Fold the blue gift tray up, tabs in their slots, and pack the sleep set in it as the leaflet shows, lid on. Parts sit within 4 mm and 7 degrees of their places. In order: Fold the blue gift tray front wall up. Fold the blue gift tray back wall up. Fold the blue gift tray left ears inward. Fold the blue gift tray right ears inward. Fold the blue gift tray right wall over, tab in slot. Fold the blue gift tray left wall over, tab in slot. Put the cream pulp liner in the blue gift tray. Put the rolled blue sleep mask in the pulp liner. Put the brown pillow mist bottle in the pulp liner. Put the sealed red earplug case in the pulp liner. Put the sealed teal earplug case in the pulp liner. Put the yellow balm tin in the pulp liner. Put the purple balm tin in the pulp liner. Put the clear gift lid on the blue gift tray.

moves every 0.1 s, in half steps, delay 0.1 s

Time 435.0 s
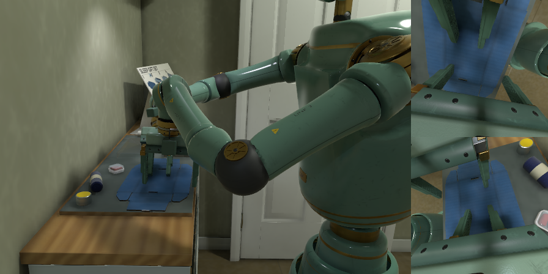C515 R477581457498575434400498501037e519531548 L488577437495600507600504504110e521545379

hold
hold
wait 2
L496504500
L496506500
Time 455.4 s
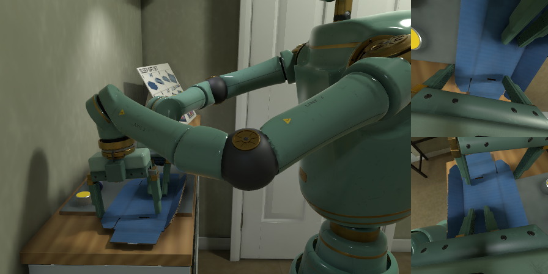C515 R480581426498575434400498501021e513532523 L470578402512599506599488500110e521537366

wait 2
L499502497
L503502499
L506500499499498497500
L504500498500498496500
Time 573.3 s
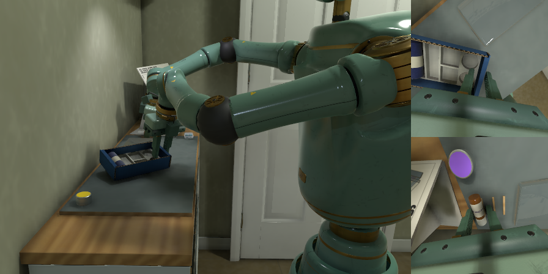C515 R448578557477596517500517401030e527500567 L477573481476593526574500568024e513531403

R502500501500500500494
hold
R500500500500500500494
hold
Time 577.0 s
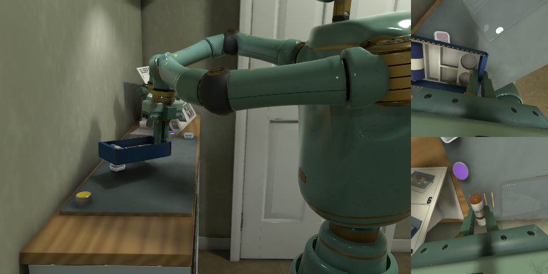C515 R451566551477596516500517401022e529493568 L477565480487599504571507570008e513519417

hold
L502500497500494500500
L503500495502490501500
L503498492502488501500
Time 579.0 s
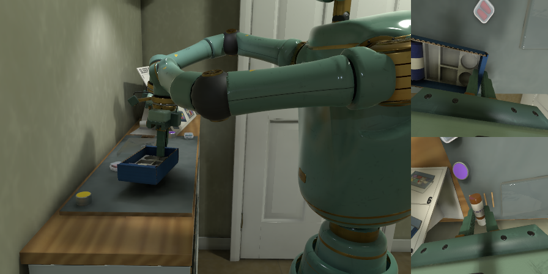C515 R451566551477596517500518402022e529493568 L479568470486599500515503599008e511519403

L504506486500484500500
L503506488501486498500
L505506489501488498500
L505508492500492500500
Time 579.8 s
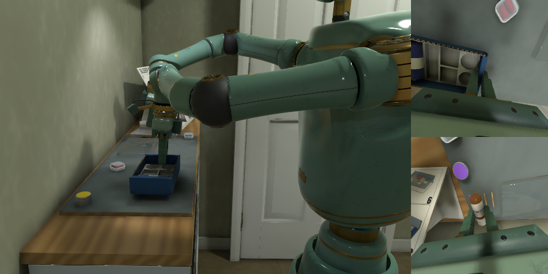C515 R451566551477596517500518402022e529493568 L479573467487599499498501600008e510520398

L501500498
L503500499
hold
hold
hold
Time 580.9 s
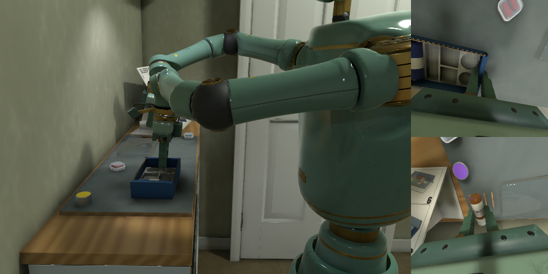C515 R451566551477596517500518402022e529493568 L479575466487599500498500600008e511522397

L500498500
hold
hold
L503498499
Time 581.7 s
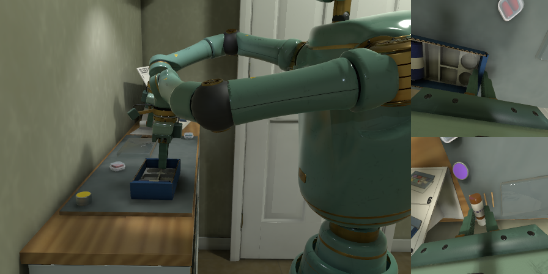C515 R451566551477596517500518402022e529493568 L479575466487599500498500600008e511522397

hold
L502496501
L502488501
L503478499500500500503
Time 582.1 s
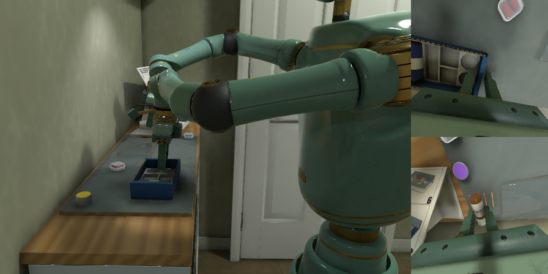C515 R451566551477596517500518402022e529493568 L479575466486599500497499600023e511522397

L501472498
L498468499499502502504
L496470500501504503500
L492476502501508503503
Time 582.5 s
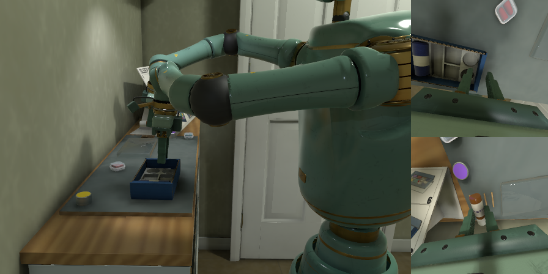C515 R451566551477596517500518402022e529493568 L479569466486599500498500600030e510519397

L487480501501510503500
L483482501500512504504
L480488502500516504500
L477494502501520506504
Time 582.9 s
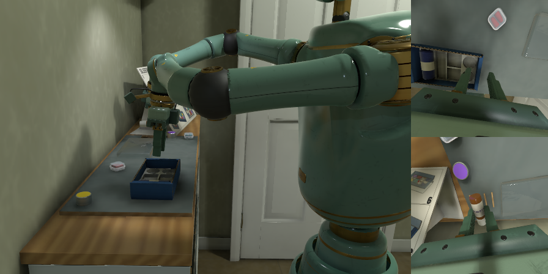C515 R451566551477596517500518402022e529493568 L476565466483599502505499600037e510517397

L472498504503522507500
L467498503502526508504
L464500505504528509500
L462500504504530509500
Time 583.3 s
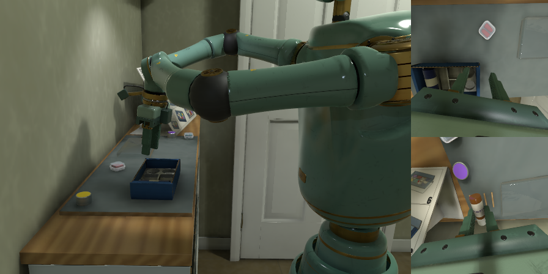C515 R451566551477596517500518402022e529493568 L470564467480598506523499597045e510518399

L460498503504530509500
L461498502502528508503
L466502502503526507500
L468506506503524507500
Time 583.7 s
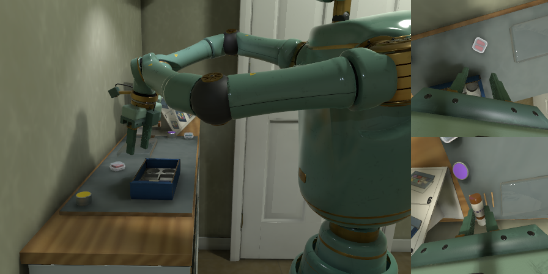C515 R451566551477596517500518402022e529493568 L462564467476596513544499590048e511520401

L469508504503522507500
L472510504504520505500
L475512503502520504500
L476512501502518504504
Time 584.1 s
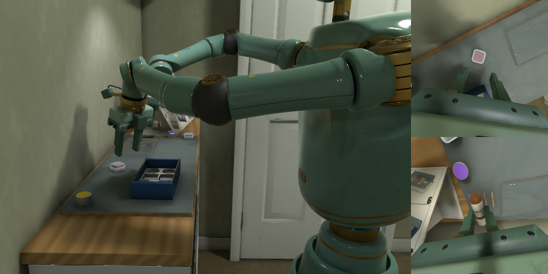C515 R451566551477596517500518402022e529493568 L456566467476595519558498582048e511521404

L479510503503514502500
L483508501503512502500
L490504501
hold
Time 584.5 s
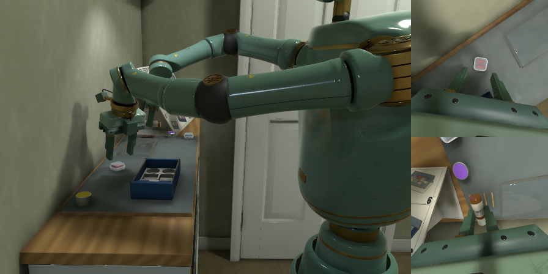C515 R451566551477596517500518402022e529493568 L451569467478594525569498572052e512521409

L501498498499500502500
L501498498
L502498501500500500503
L502498501
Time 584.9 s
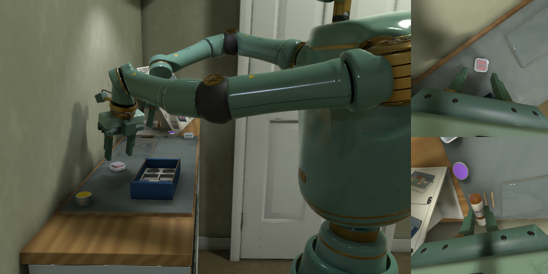C515 R451566551477596517500518402022e529493568 L450570467477594525570498572052e512521409

L501498498500500500496
hold
hold
L500502504500496500500
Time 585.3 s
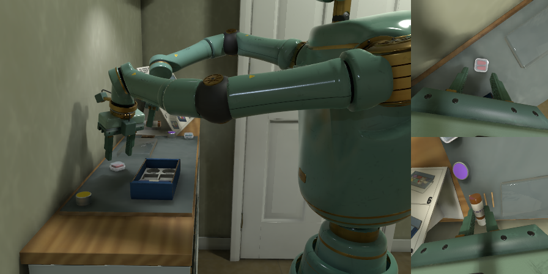C515 R451566551477596517500518402022e529493568 L450570467477594525570498572050e512521409

L498506511500494500500
L497508512499492502500
L497510512499492502500
L496514510500494500503
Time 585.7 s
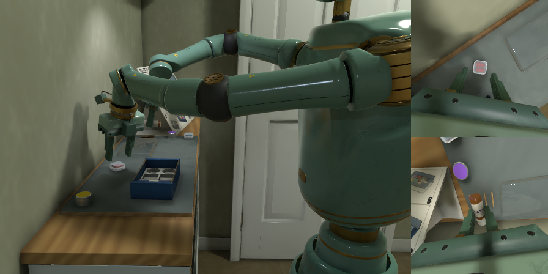C515 R451566551477596517500518402022e529493568 L450571469476594523567498575050e512521412

L495516508502496501496
L495518508
L496518507
L497516505
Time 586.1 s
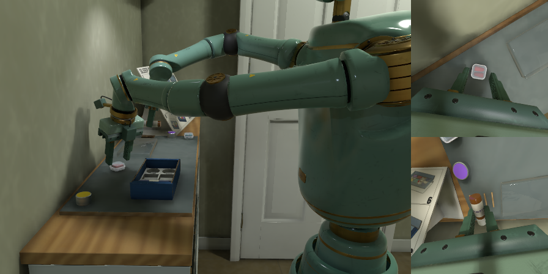C515 R451566551477596517500518402022e529493568 L448575471475594523564498577046e514521417

L498514503
L498508499
L500502500500500500503
hold
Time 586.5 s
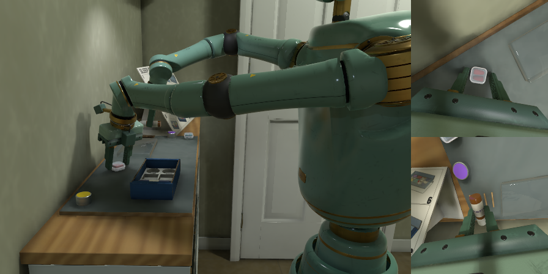C515 R451566551477596517500518402022e529493568 L448578472475594523564498577046e515521420

L500498500500500500496
L501498498
hold
hold
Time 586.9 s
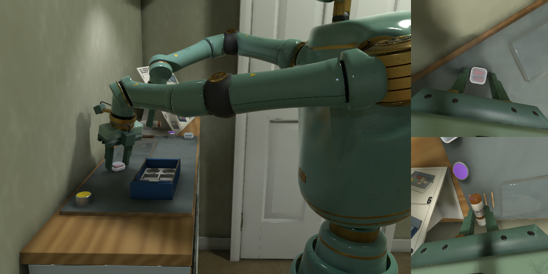C515 R451566551477596517500518402022e529493568 L448578472475594523564498577045e515521421

hold
L499500497500498500497
L498500496
L499500497500500500497
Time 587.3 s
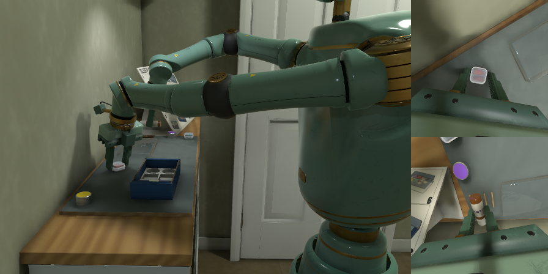C515 R451566551477596517500518402022e529493568 L448578471475594523564498577042e515521421

hold
L500498500499500502497
L500498500
L500498500500500500497
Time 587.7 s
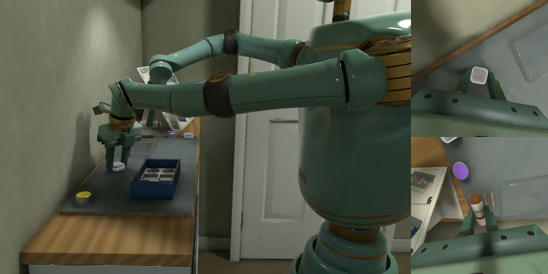C515 R451566551477596517500518402022e529493568 L447578471475594523564499577036e515521421

L501500498
L503500499500500500497
hold
hold
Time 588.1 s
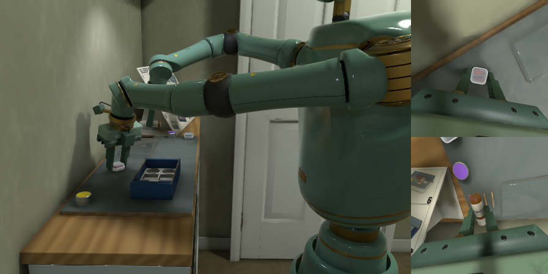C515 R451566551477596517500518402022e529493568 L447578471475594523564499577034e515521421

hold
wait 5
L505482496
R502498497 L508466491
R504494486498500499500 L511462486
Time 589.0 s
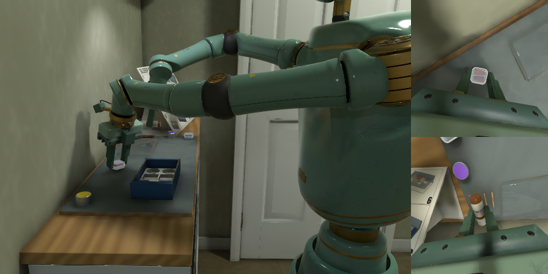C515 R451566551477596517500518402022e529493568 L448576471475594522564499577034e514521419

R507492474496500500500 L513466482501498498500
R507492467496500500500 L516470475501494498500
R509492463496500500500 L517472466498488499500
R512490458494500498500 L519474455499484497500
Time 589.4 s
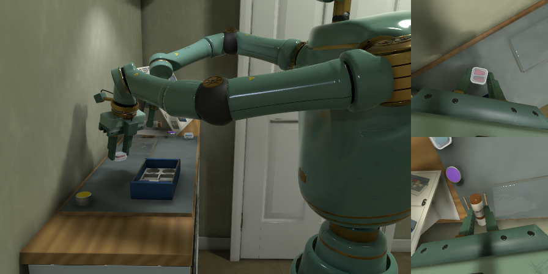C515 R452565546478596515500515401022e529492567 L450569467474594522562498579034e512522408

R515488457494500498500 L520476449499480497500
R515490450494502498500 L523484441499478497500e498498432
R514492445494502498500 L525490438499478497500
R513496442492500497500 L526494436499480497500
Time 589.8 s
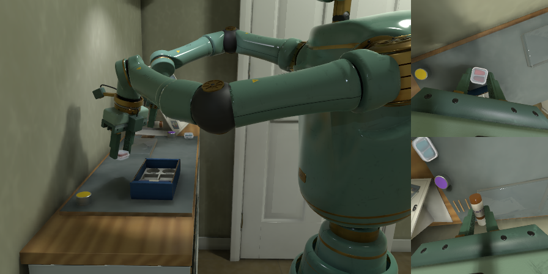C515 R455563535479597510499511401022e528491566 L455564455472594517548498588034e511523394

R514498440491500499500 L527496434499482497500
R515498439491500499500 L528496433502482497500
R517498435491500499500 L528496430502480497500
R520498430491500499500 L531498432502480497500
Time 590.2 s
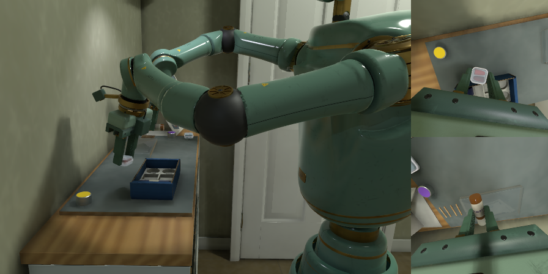C515 R458563521480598504499504400022e525491562 L460563441471595514535497594034e513523378

R523498427490500501500 L534498431502482497500
R521496421490502501500 L535498430505484496500
R522494417490502501500 L533500429505484496500
R524496416490500501500 L529500431504484498500
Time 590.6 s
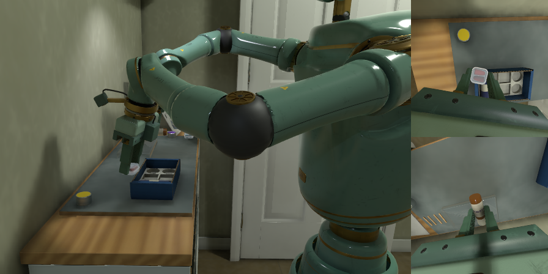C515 R462563505479598498498497400022e522491558 L467563426470595512521494597034e518523362

R526500417490500501500 L528500437504484498500
R522500420490500501500 L527500442505486496500
R520498423490500501500 L526500443505488496500
R518498426491500499500 L525502449504488498500
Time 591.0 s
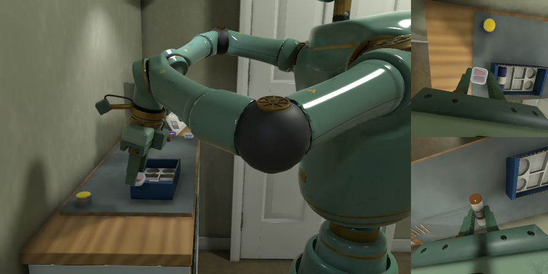C515 R467563486479597491498490400022e517492550 L473563412470595512510490599034e526523349

R515496427491500499500 L524504458504490498500
R511498429490500501500 L515504476503494499500
R509502433492500502500
R507504436493500500500
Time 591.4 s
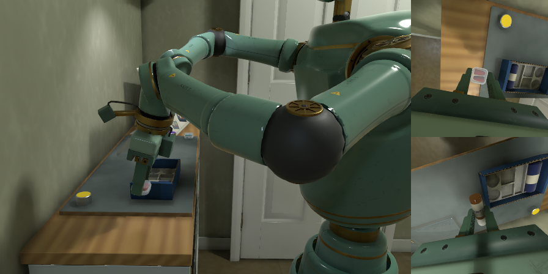C515 R470563470479597485498484401022e513493542 L476564405470595513504488599034e533523341

R507504436493500500500
R508504439493500500500
R506504442494500501500
R505504444494500501500
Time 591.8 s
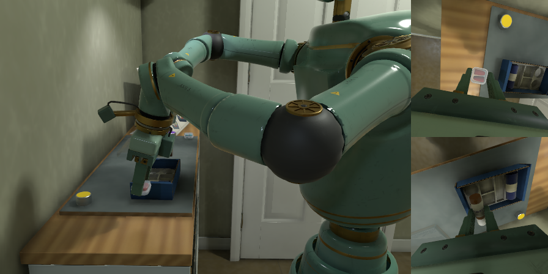C515 R472564456479596480498479402022e510496532 L476564405470595513504488599034e533523341

R504504448494500501500
R504504453494500501500
R504504455496500500500
R504502460496500500500
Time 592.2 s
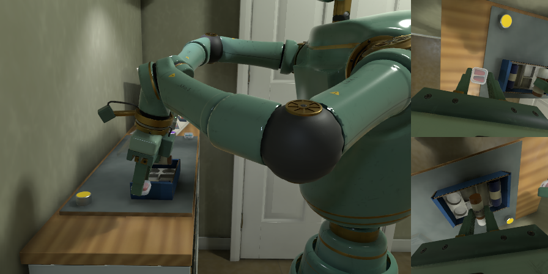C515 R472565445479595477498476403022e509498523 L476564405470595513504488599034e533523341

R504502464
R503500481
hold
R502498501
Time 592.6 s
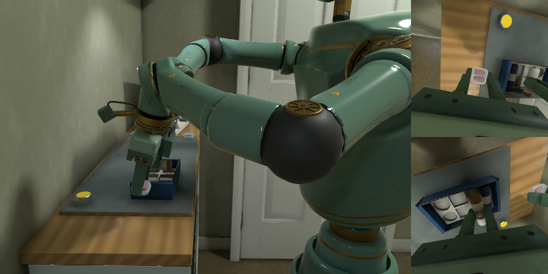C515 R473566439479595475497474403022e508500517 L476564405470595513504488599034e533523341

hold
hold
R502504501
R502508501499498502500
R502510501
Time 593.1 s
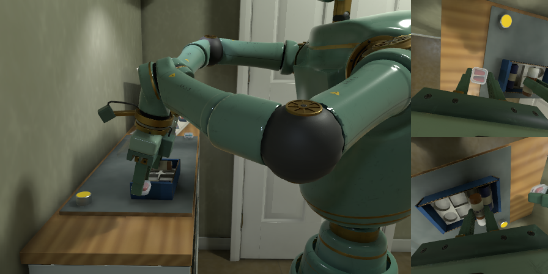C515 R473567439479595475498474403022e508500518 L476564405470595513504488599034e533523341

R502510501
R502510501
R502510501
R502512501
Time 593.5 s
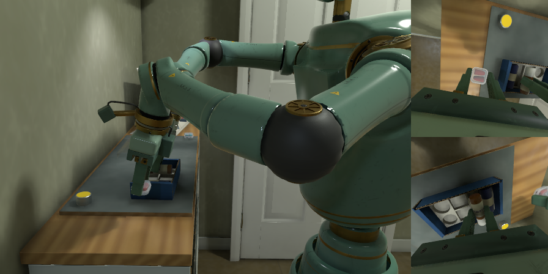C515 R473569439479594475499474403022e508501518 L476564405470595513504488599034e533523341

R500510500
R501510498
R503510499
R502510501
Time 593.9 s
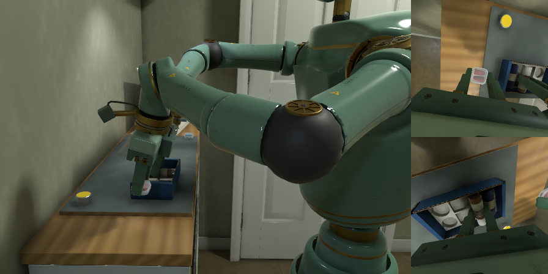C515 R473572439479594475498474403022e508503518 L476564405470595513504488599034e533523341

R502510501
R500510500
R501506498
R502498501
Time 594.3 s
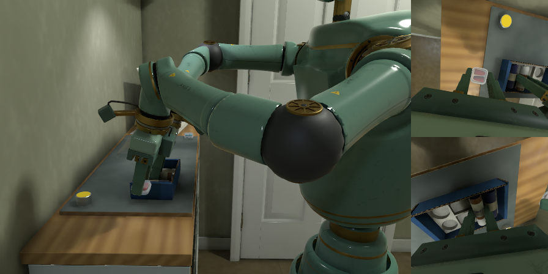C515 R473574439478594474499473404022e508504518 L476563405470595513504488599034e533523341

hold
hold
hold
hold
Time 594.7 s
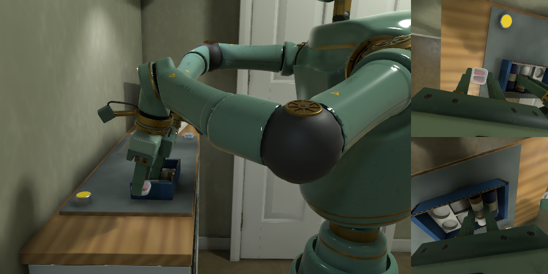C515 R473574439479594475499474403022e508504518 L476564405470595513504488599034e533523341

hold
R499500497
hold
R500500500
R500502500500500500514
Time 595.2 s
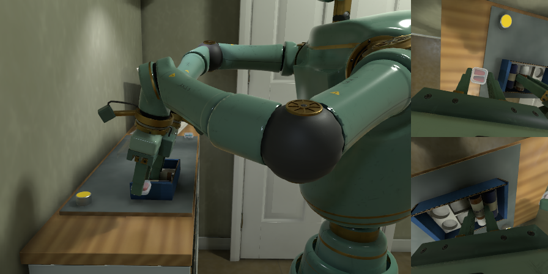C515 R473574439479594475499474404022e508504517 L476563405470595513504488599034e533523341

R500500500500500500506
hold
hold
hold
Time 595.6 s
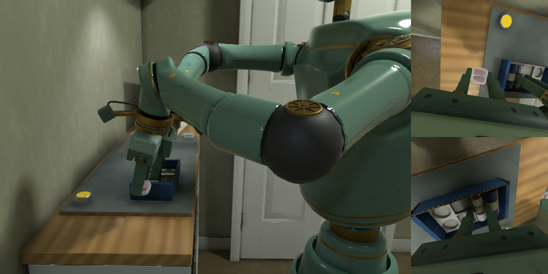C515 R473574439479594475499474404028e508504517 L476564405470595513504488599034e533523341

R499498502
R501496503
R502492504
R503488502500500500504
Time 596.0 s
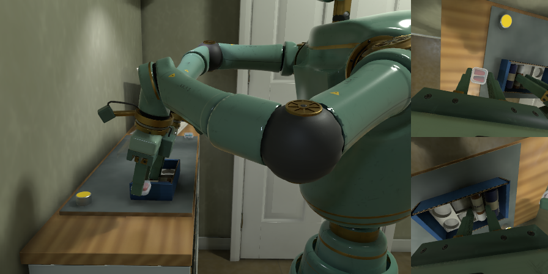C515 R473573439479594475499474404028e508504517 L476564405470595513504488599034e533523341

R504480505
R505474508500500500497
R504480505
hold
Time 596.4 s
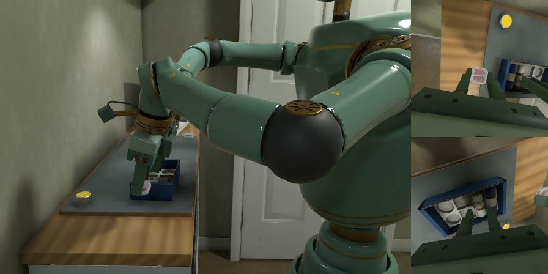C515 R473569441478594475499474404029e508502519 L476563405470595513504488599034e533523341

hold
R500500500
hold
hold
R502492504504500498505
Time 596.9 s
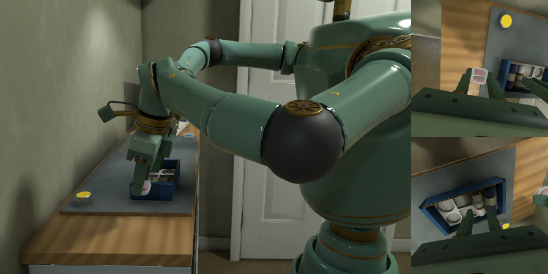C515 R473569441479594475499474404029e508501519 L476564405470595513504488599034e533523341

R505484508507500497500
R504480512508500495500
R505482515508500495500
R503486518507498497500
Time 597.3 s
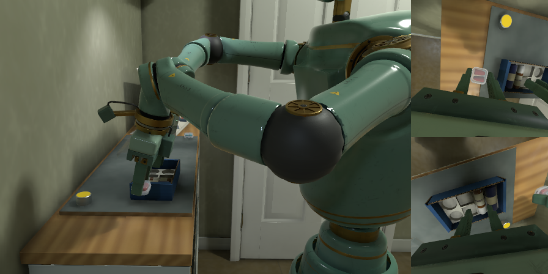C515 R474567442480595478498477403034e508498519 L476564405470595513504488599034e533523341

R503490525508500498504
R505494534508500498500 L503498507
R507494542507498497500 L506496513497498501500
R507494552507498497500 L505494518496498502500
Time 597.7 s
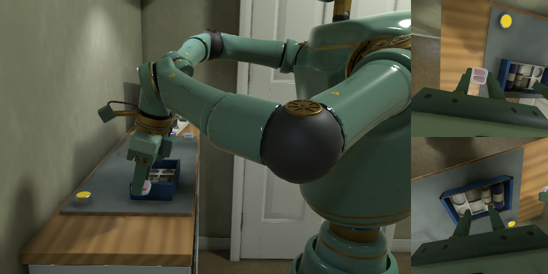C515 R474564447483597484498483401038e509495521 L476563405470595513504488599034e533523341

R509498560507498497504 L505494522496498502500
R510498567507498497500 L505496522497496501500
R508496574507498497500 L505496522497496501500
R509498576506498499500 L506496525496498502500
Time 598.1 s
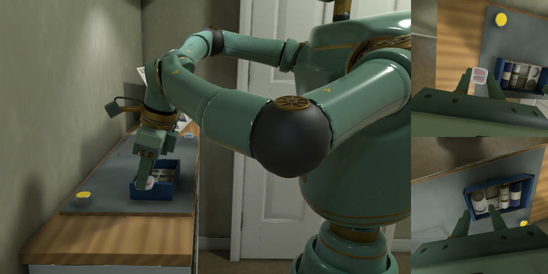C515 R476563460485598488499488401042e510492531 L477563410469595509502491600034e530522344

R513500577506496499503 L506498528496498502500
R512498578 L506498528496498502500
R510498582504498498500 L508498529496498502500
R509500584506496499500 L509496531496498502500
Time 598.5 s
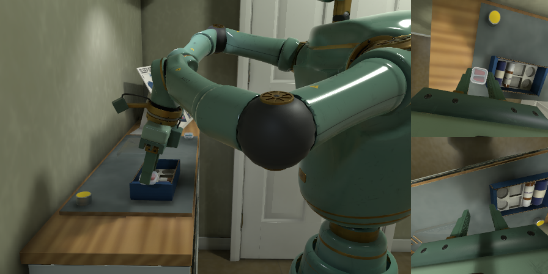C515 R478563478486599491502491400045e515490545 L478562416467594506500494600034e527521348

R511500585504496500503 L510496530494498501500
R511498587504498500500 L511498528
R512498590503498502500 L508498529494500501500
R513500588503496502500 L509498531494500501500
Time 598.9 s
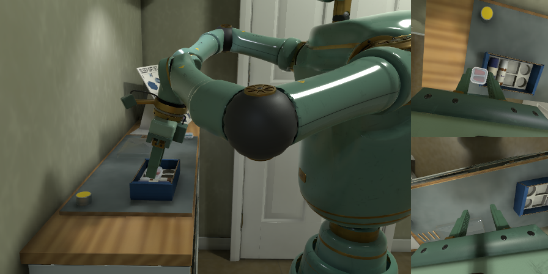C515 R480563497486599493504494400048e523489559 L480562422466594503499497600034e523520353

R513502588504496500500 L509498534494500501500
R513504588504498500500 L508498533494500501500
R510504589503498502505 L506500532494500501500
R509504584503496502500 L507500530
